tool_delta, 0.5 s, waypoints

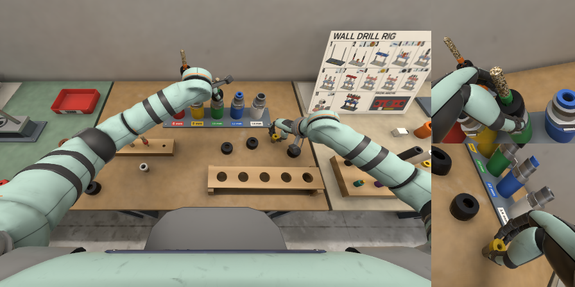R 227 557 339, 0 100 0, -50 0 87, 17, tips 13 24 104, 20 54 105, 5 55 105. L 2 466 469, 44 88 18, 39 -1 -92, 53, tips 14 -6 105, 20 -72 106, 5 -71 106. Base. Head 0 56. Camera 1395, 0 87 48, 100 0 0

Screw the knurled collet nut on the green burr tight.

R500500499500500500485t501515495i499493498m500491497 L501502500548500412490t500500500i500508500m500509500 B500500500
